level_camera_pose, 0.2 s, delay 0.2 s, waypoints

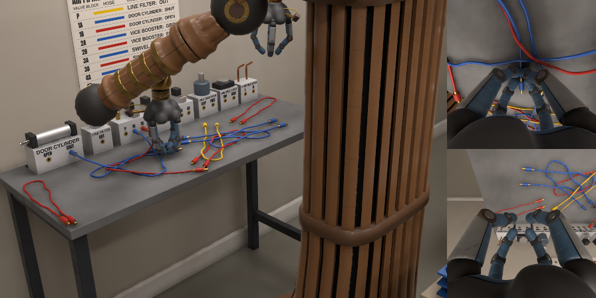R 151 492 2032, -8 99 8, -100 -8 4, 33, tips 0 -26 178, 26 0 179, 0 26 179, -26 0 179. L -230 746 1747, -1 100 0, -88 0 48, 14, tips 0 11 181, 13 -2 181, 0 -22 179, -22 0 179. Base. Camera 766, -2 40 92, 100 4 0
R538623758492599508400492504033t500500500i500500500m500500500r500500500 L443687687499600500412500548014t500500500i500500500m500500500r500500500 B500500500

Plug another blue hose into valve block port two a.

L445687687500600500412500547000t500469477i458502467m500540474r538500474
